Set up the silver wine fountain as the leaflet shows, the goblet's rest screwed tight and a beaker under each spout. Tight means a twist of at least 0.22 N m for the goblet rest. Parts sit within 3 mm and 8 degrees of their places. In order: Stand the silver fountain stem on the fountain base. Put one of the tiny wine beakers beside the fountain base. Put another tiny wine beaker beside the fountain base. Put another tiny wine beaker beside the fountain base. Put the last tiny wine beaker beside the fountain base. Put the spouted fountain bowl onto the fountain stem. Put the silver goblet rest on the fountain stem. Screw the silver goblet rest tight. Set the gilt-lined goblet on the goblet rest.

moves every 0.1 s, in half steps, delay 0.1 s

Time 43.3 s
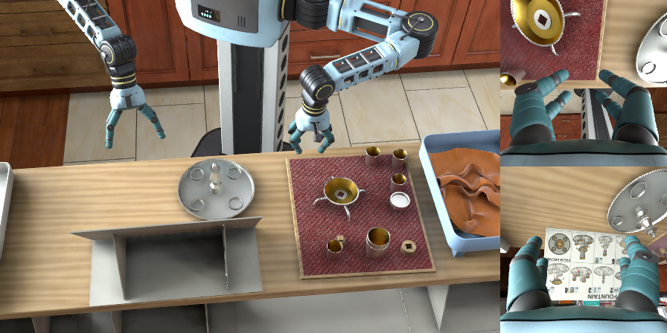C552 R431830538512588454597500524112t519434631i519566631m481566631r481434631e382760623 L545846546498600500400498492041t519529631i519472630m481473631r481527631e609788590

L630518532499496497500
L631518535
L633520536
L628520532501498498500e495498605
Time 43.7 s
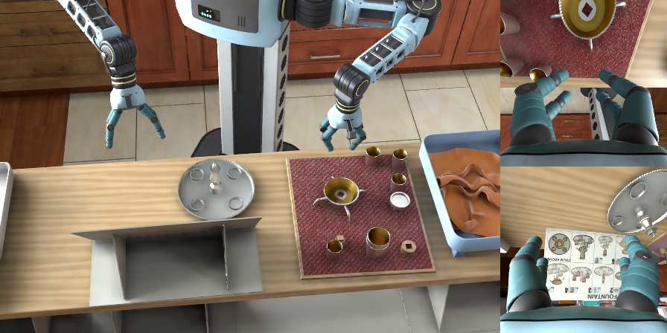C552 R431830538512588454597500524112t519434631i519566631m481566631r481434631e382760623 L566849552498600500400498490041t519529631i519472630m481473631r481527631e614790612

L598524527e492504572
L566528519e494500541
L538530514e497498521
L529532510e497496512
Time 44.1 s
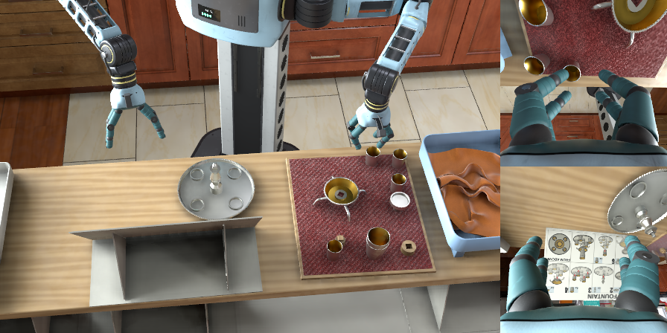C552 R431830538512588454597500524112t519434631i519566631m481566631r481434631e382760623 L583853556498600500401498490041t519529631i519472630m481473631r481527631e613790627

L523532512e497502512
L522530511
L515522509
hold
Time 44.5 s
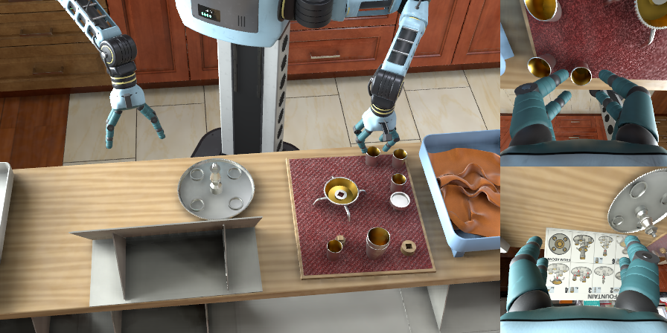C552 R431830538512588454597500524112t519434631i519566631m481566631r481434631e382760623 L588859557499600500401499489041t519529631i519472630m481473631r481527631e612790629

hold
hold
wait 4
L496498502
hold
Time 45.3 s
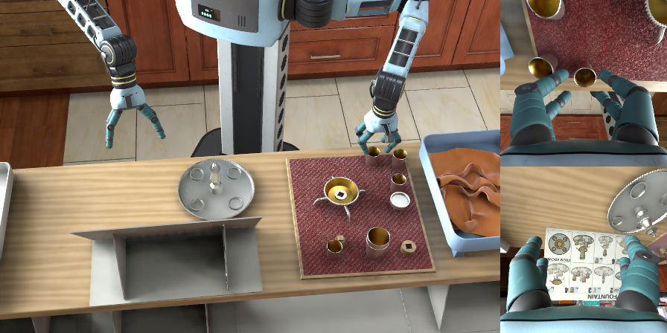C552 R431830538512588454597500524112t519434631i519566631m481566631r481434631e382760623 L589860558499600500401499489041t519529631i519472630m481473631r481527631e612790629

hold
L499498502
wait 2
L499508502t500499500i500502500m500502500r500498500
L499518502499500497500t500492499i500513498m500513497r500487497
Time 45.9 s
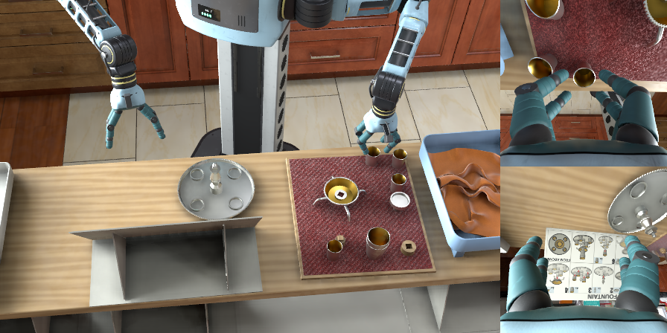C552 R431830538512588454597500524112t519434631i519566631m481566631r481434631e382760623 L589860558499600500401499489041t519529631i519472630m481473631r481527631e612790629

L499526502t500498500i500503500m500503500r500497500
L499530502t500490498i500514497m500514496r500486496
L499530502t500501501i500497501m500496501r500504501
L499528502t500501501
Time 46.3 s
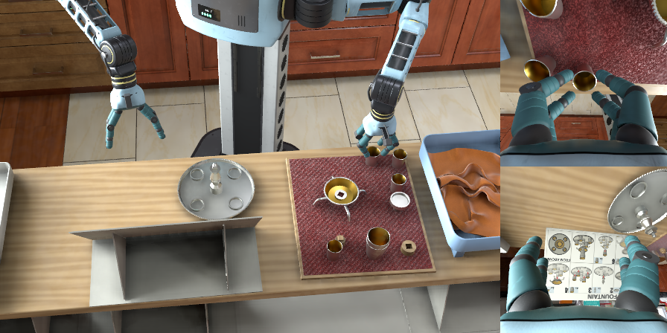C552 R431830538512588454597500524112t519434631i519566631m481566631r481434631e382760623 L589864558500600500401500489029t519523630i519479630m481480630r481520630e612789628

L499518502
Lm500496501r500504501
L498502503
hold
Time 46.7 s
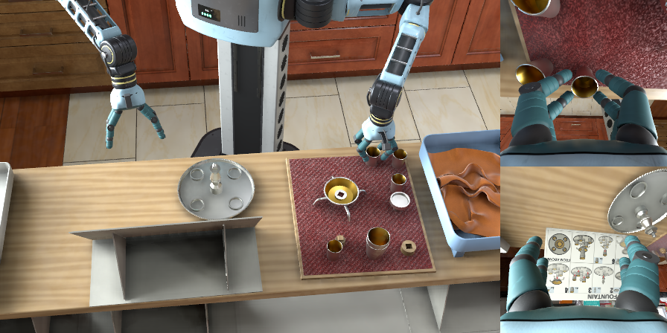C552 R431830538512588454597500524112t519434631i519566631m481566631r481434631e382760623 L589868558500600500401500489032t519524631i519476631m481476630r481524630e613789626

hold
hold
Lt500495500i500504500m500504500r500496500
hold
Lt500495500i500504500m500504500
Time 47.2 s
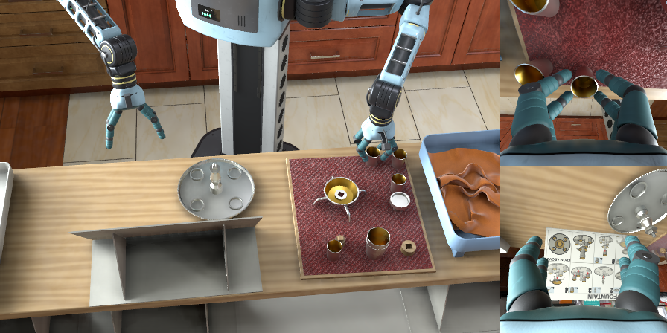C552 R431830538512588454597500524112t519434631i519566631m481566631r481434631e382760623 L589868558500600500401500489031t519523631i519476631m481476631r481524631e613789626

Lt500495500i500504500m500504500r500496500
Lt500495500i500504500m500504500r500496500
Lt500495500i500504500m500504500
Lt500495500i500504500m500504500r500496500
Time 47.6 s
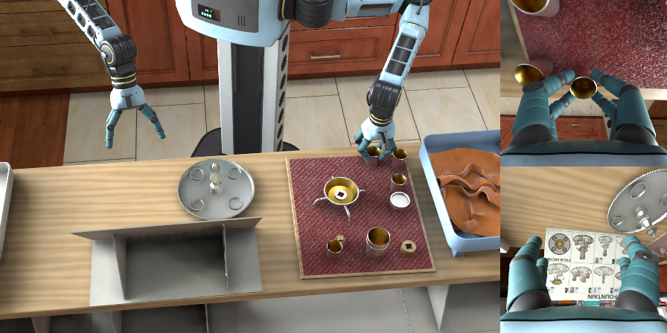C552 R431830538512588454597500524112t519434631i519566631m481566631r481434631e382760623 L589868558500600500401500489020t519517631i519481631m481481631r481519631e613789626

Lt500501500i500504500m500499500r500496500
Li500499500r500499500
Lt500495498i500505498m500506498r500496498
Lt500490497i500511496m500513496r500489496
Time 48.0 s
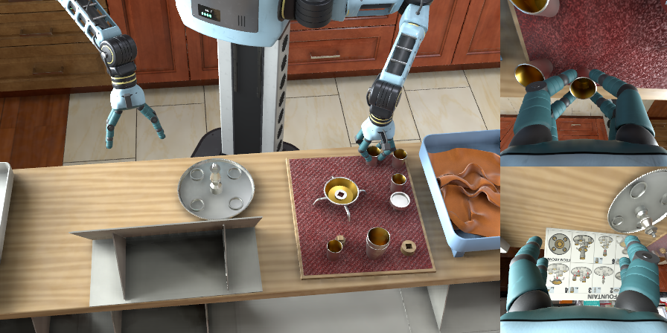C552 R431830538512588454597500524112t519434631i519566631m481566631r481434631e382760623 L589868558500600500401500489017t519516631i519483631m481481631r481517631e613789626

Lt500487496i500517494m500518494r500485494
Lt500490496i500515494m500516494r500486494
hold
hold
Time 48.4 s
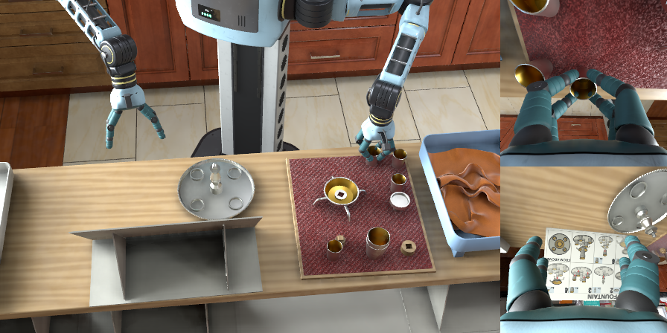C552 R431830538512588454597500524112t519434631i519566631m481566631r481434631e382760623 L589868558500600500401500489009t520511630i519486630m481485630r481514630e613789626

hold
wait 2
L499490502
L499480502
L499472502e499502506
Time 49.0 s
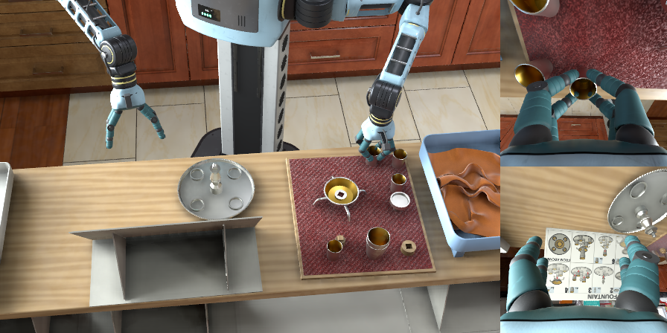C552 R431830538512588454597500524112t519434631i519566631m481566631r481434631e382760623 L589868558500600500401500489009t520511630i519486630m481485630r481514630e613789627

L501468503e498504511
L499468502e498508508
L499470502e499502509
L497478501
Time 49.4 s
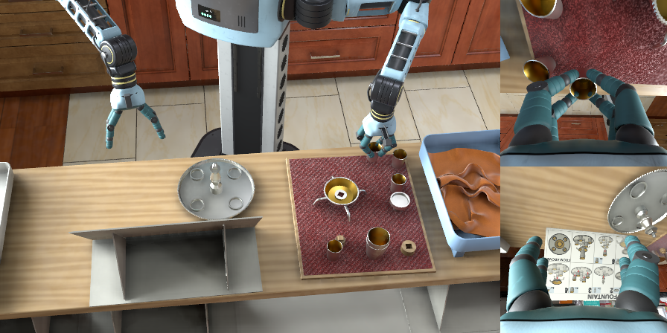C552 R431830538512588454597500524112t519434631i519566631m481566631r481434631e382760623 L589863558500600500401500489009t520511630i519486630m481485630r481514630e612790628

hold
hold
hold
hold
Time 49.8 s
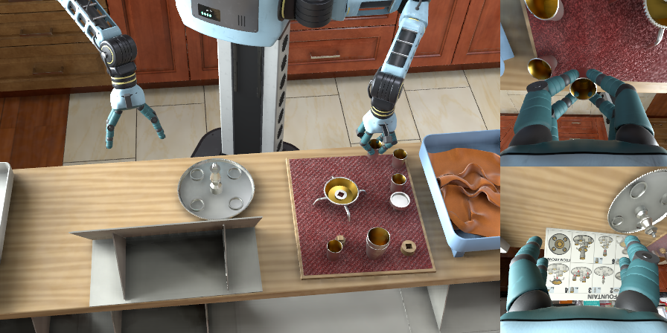C552 R431830538512588455597500524112t519434631i519566631m481566631r481434631e382760623 L588861557500600500401500489009t520511630i519486630m481485630r481514630e612790629

R503510511497490498500 L469494498
R505522519491480495500 L438490491
R504534524490472494500e477522523 L412486487
R503536525488470493500e480518525 L405486487
R505536526489468491500e481518524 L402486488
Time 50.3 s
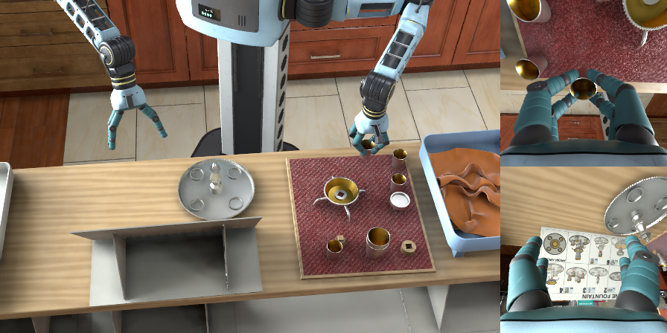C552 R432832540517587453595499532112t519434631i519566631m481566631r481434631e379762625 L581860556500600500401500489009t520511630i519486630m481485630r481514630e613789624

R508534526489468491500e482516522 L403486486
R508536526489468491500e484516518 L402484488
R506536525488468493500e489512514 L401486487
R506536525488468493500e487516513 L401486487
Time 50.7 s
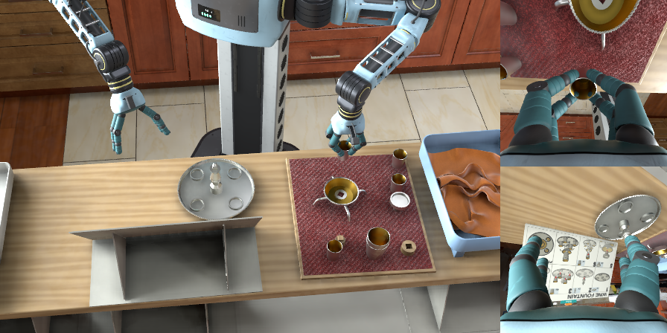C552 R433838544530582452587497549112t519434631i519566631m481566631r481434631e377764629 L565857553501600500401501489009t520511630i519486630m481485630r481514630e614790611

R506536525488468493500e485524514 L402486488500498500500t498492497i501513494m501515494r501487495
R508536526491468492500e484530511 L396490494500496500500i501513494m501515494r501487495
R508536526491468492500e484538511 L390496501499492502500i501513495m501515494r501487495
R508536526491468492500e484540511 L382500506499490502500i501513495m501515494r501488496
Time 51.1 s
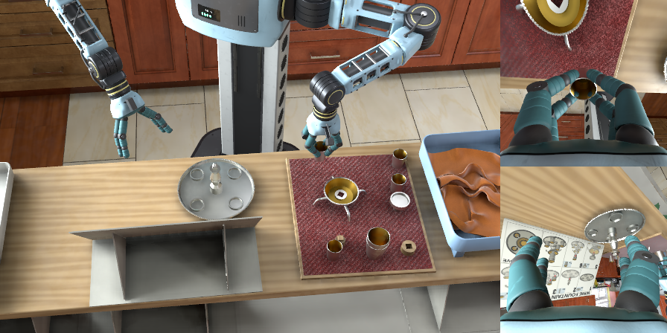C552 R434844547540578453578498563112t519434631i519566631m481566631r481434631e374768631 L551856551501600500401501489009t519511630i519486630m481485630r481514630e611790594

R508536526489468491500e490530505 L381500508499488502500i501513495m501515494r501488496
R508536526489468491500e497518498 L380500509499488502500i501513495m501515494r501487495
R507534523488470493500e503504490 L380500509499490502500i501513495m501515494r501487495
R504524516e503504490 L380502509501490503500i501513495m501515494r501487495
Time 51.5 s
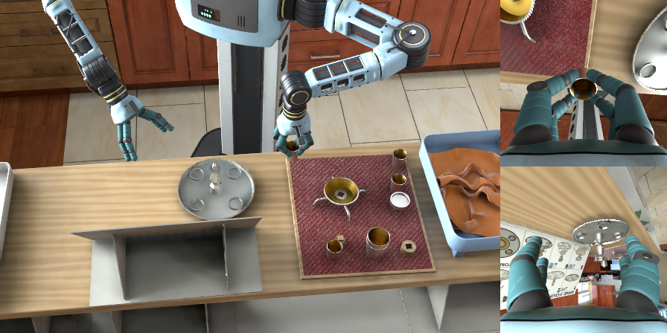C552 R436851551553573458564498577112t519434631i519566631m481566631r481434631e373773632 L530855551501600500402501482009t519512630i519486630m481485630r481514630e601788574

R502512508494488499500e501504494 L380500509501490503500i501513495m501515494r501487495
Re499504497 L380500509501488503500i501512495m501515494r501487495
L380500509499488502500i501512495m501515494r501487495
L380502509499488502500i501513495m501515494r501487495
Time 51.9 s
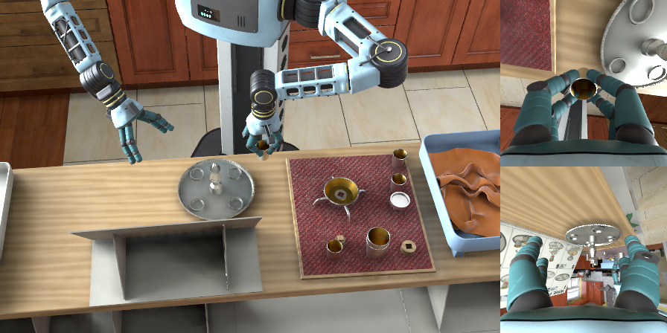C552 R437854553558571460556500583112t519434631i519566631m481566631r481434631e373773631 L510856552501600500403501477009t519512630i519486630m481485630r481514630e584787558

L384502507499490502500i501513495m501515494r501487495
R501498503 L395506500i501512495m501515494r502487495
L406510493i502512495m502515494r502487495
L416514484i502512495m502515494r502487495
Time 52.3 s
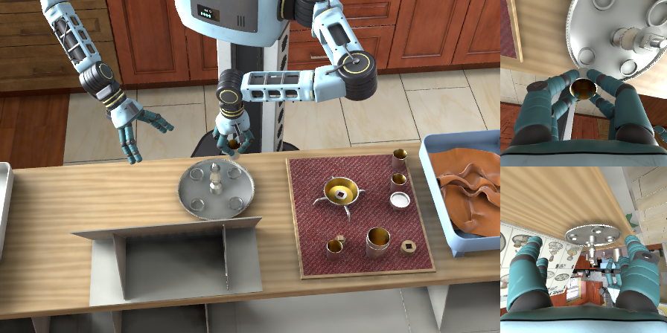C552 R437854553559571460556500583112t519434631i519566631m481566631r481434631e373773631 L491856553501600500404501471009t519512630i519486630m481485630r481514630e565788549

L420516482i502512495m502515494r502487495
L424518480i502512495m502515494r502487495
L426518479i502512495m502515494r502487495
L445520483i502512495m502515494r502487495
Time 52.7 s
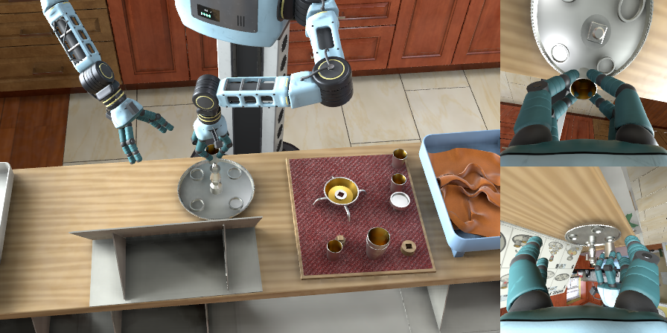C552 R437854553559571460556500583112t519434631i519566631m481566631r481434631e373773631 L477859550501600500404501471009t519512630i519486630m481485630r481514630e551790546

L466520487i502512495m502515494r502487495
L481520489i502512495m502515494r502487495
L490518489499498502500i502512495m502515494r502487495
L492520490i502512495m502515494r502487495
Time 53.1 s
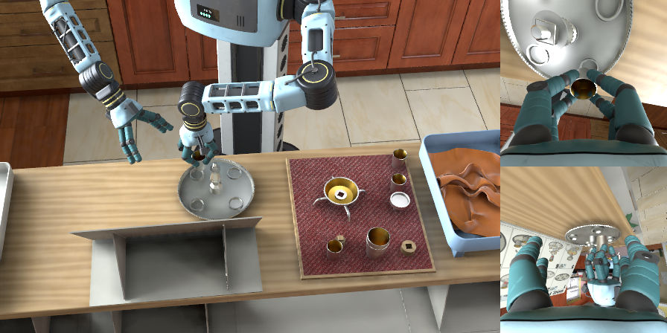C552 R437854553559571460556500583112t519434631i519566631m481566631r481434631e373773631 L469862548501600500404501471009t519512630i519486630m481485630r481514630e544792546

L492518490i502512495m502515494r502487495
L494512494i502512495m502515494r502487495
Li502512495m502515494r502487495
Li502512495m502515494r502487495
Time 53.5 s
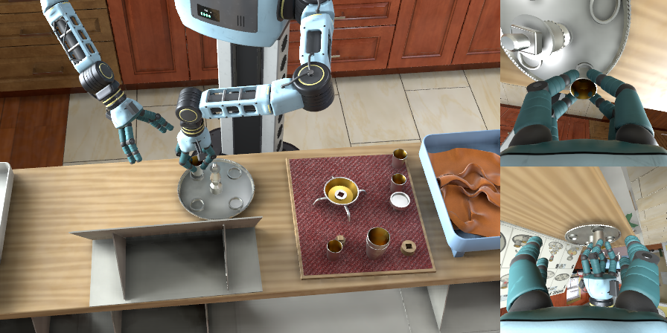C552 R437854553559571460556500583112t519434631i519566631m481566631r481434631e373773631 L467865546501600500405501470009t519512630i519486630m481485630r481514630e542794546

L502500501i502512495m502515493r502487494
Li502512495m502515493r502487494
Li502512495m502515494r502487495
Li502512495m502515493r502488495
Li502512495m502515493r502488495
Li502512495m502515493r502488495
Li502512495m502515494r502488495
L504500500i502512495m502515494r502488495
Li502512495m502515494r502488495
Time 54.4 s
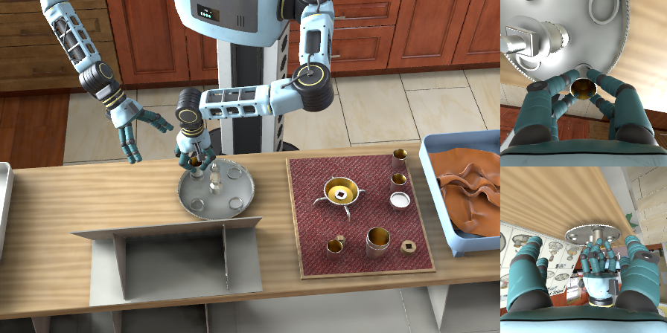C552 R437854553559571460556500583112t519434631i519566631m481566631r481434631e373773631 L467866546500600500405500470009t519512630i519486630m481485630r481514630e541794546

Li502512495m502515494r502488495
Li502512495m502515494r502488495
Li502512495m502515494r502488495
Li502512495m502515494r502488495
Li502512495m502515493r502488495
Li502512495m502515493r502488495
L502502501i502512495m502515494r502488495
L502504501i502512495m502515494r502488495
L501506503i502512495m502515494r502488495
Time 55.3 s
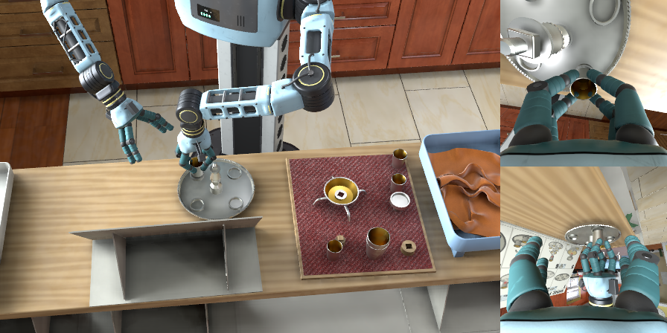C552 R437854553559571460556500583112t519434631i519566631m481566631r481434631e373773631 L467866546500600500405500470009t519512630i519486630m481485630r481514630e542794546

L501506503i502512495m502515494r502488495
L501506503i502512495m502515494r502488495
L503506502i502512495m502515494r502488495
L503506502i502512495m502515494r502488495
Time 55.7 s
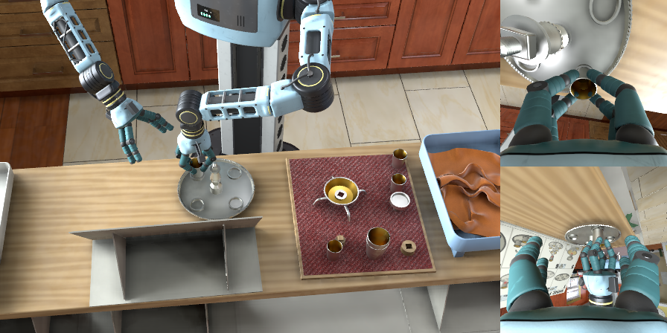C552 R437854553559571460556500583112t519434631i519566631m481566631r481434631e373773631 L467867546501600500405500470009t519512630i519486630m481485630r481514630e542794546

L503506502i502512495m502515494r502488495
Li502512495m502515494r502488495
L502502501i502512495m502515494r502488495
Li502512495m502515493r502488495
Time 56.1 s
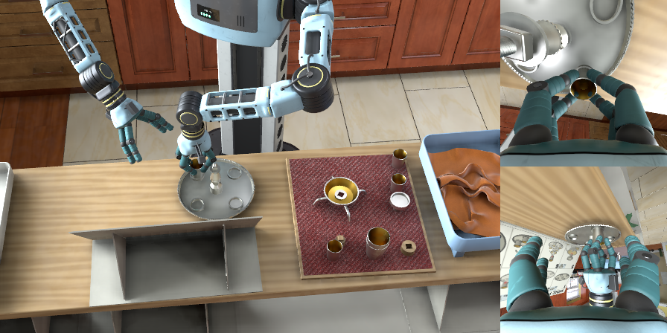C552 R437854553559571460556500583112t519434631i519566631m481566631r481434631e373773631 L467868546500600500405500470009t519512630i519486630m481485630r481514630e542795546

Li502512495m502515493r502488495
Li502512495m502515494r502488495
Li502512495m502515494r502488495
Li502512495m502515494r502488495
Lt499494497i502509496m502511495r502491496
Lt500498499i501503499m501504499r501497499
L502500501t500501500i500499500m500499500r500501500
Lt500503500i500497500m500497500r500503500
Lt500505500i500495500m500495500r500505500
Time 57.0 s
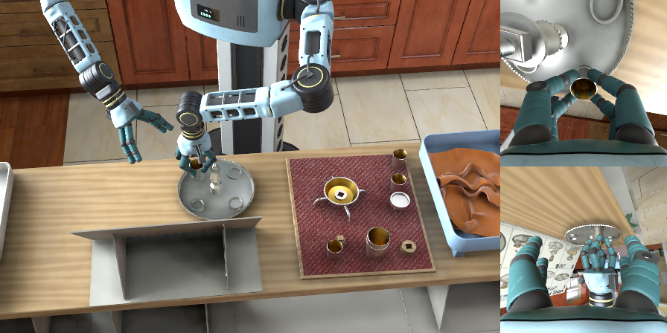C552 R437854553559571460556500583112t519434631i519566631m481566631r481434631e373773631 L467868546500600500405500470012t520513630i519485630m481484630r481516630e541795546

Lt499515500i500487500m500487500r500513500
Lt499516500i500485500m500485500r500514500
Lt499509500i500492500m500492500r500508500
Lt500502500m500499500r500502500
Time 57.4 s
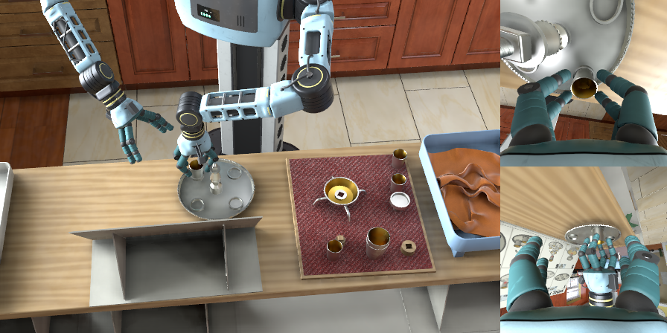C552 R437854553559571460556500583112t519434631i519566631m481566631r481434631e373773631 L467869546501600500405500470035t519526631i519475631m481474631r481526630e541795547

Li500501501r500498501
hold
L503488502
L503478502i500501500
L503468502
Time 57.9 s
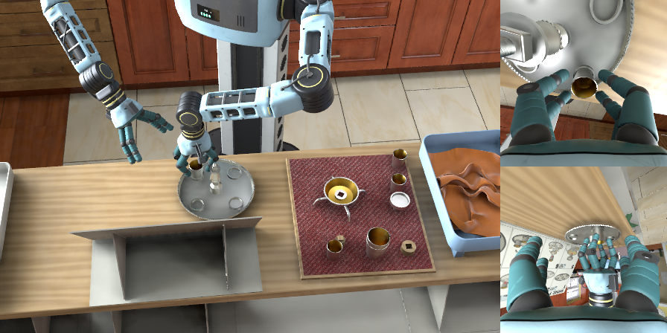C552 R437854553559571460556500583112t519434631i519566631m481566631r481434631e373773631 L467868546500600500405500470039t519528631i519472631m481472631r481527631e541795546

L502464501
L502462501
L502464501e501478498
L502474501
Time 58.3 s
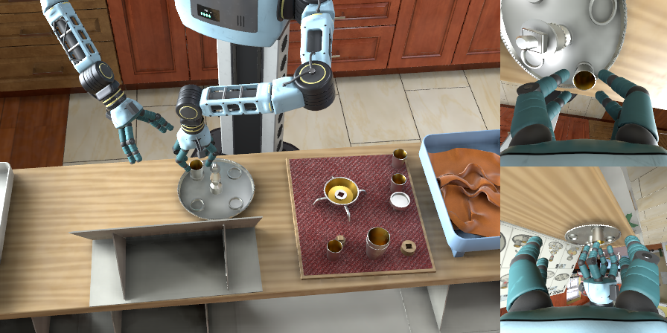C552 R437854553559571460556500583112t519434631i519566631m481566631r481434631e373773631 L467862546500600500405500470039t519528631i519473631m481472631r481527631e542792546

hold
hold
hold
hold
L531494511
